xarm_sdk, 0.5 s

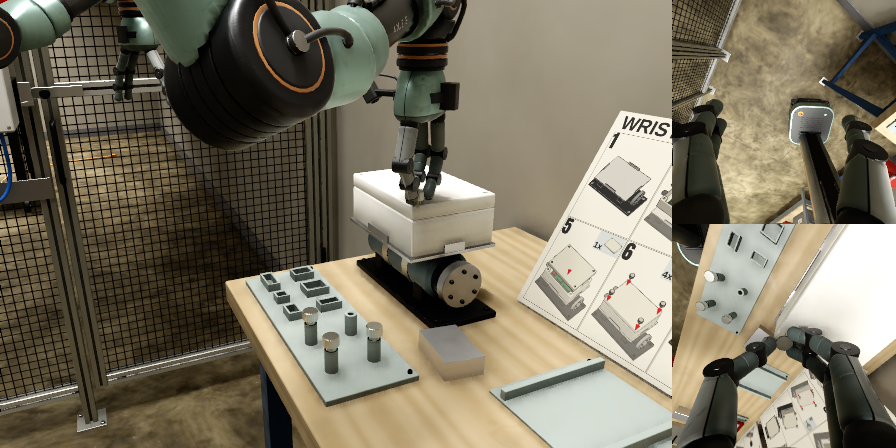R 446 -357 179, 0 0 -100, 100 6 0, 10, tips 0 -16 145, 12 11 146, -12 10 146. L 546 297 243, 0 0 -100, 0 -100 0, 126, tips 0 75 145, 12 -74 147, -12 -74 147. Base. Camera -179 -666 384, 77 54 -34, 57 -82 -1
right.set_servo_cartesian([446.2, -357.4, 179.0, 179.9, 0.0, 93.5])
right.set_gripper_position(66)
right.move_thumb(0.0, -16.3, 145.2)
right.move_index(11.5, 11.5, 145.8)
right.move_middle(-11.5, 9.6, 146.3)
left.set_servo_cartesian([546.3, 296.8, 242.5, -180.0, 0.0, 0.0])
left.set_gripper_position(850)
left.move_thumb(0.0, 75.1, 145.4)
left.move_index(11.5, -74.1, 146.5)
left.move_middle(-11.5, -74.1, 146.5)
base.move(0.0, 0.0, 0.0)

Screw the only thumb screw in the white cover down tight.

right.set_servo_cartesian([446.3, -356.6, 178.9, 180.2, 0.1, 49.9])
right.set_gripper_position(0)
right.move_thumb(0.0, -5.5, 140.7)
right.move_index(11.5, 3.9, 142.3)
right.move_middle(-11.5, 1.0, 143.1)
left.set_servo_cartesian([546.8, 297.0, 242.2, -180.0, -0.1, 0.0])
base.move(0.1, 0.1, 0.0)
